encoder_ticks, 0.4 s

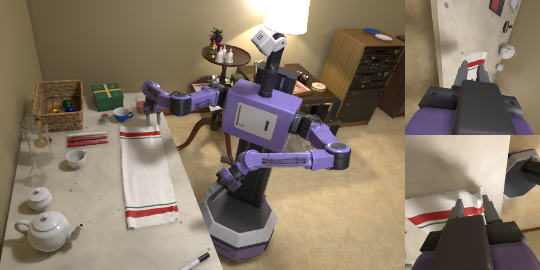R joints 103 4 -80 126 111 -95 36, 180 -545 36, 1 11 -99, -71 70 7, 46. L joints 107 35 73 105 53 48 -61, 599 5 152, 61 -44 -66, 44 -51 74, 24. Torso joints 602. Camera 1461 304 1119, -74 -31 -60, -46 88 10
3217,2093,1140,3478,3312,971,2461,46,3268,2443,2877,3241,2653,2598,1352,24,602

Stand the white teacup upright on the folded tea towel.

3259,2059,1054,3511,3289,919,2434,46,3268,2443,2877,3241,2654,2599,1351,24,601
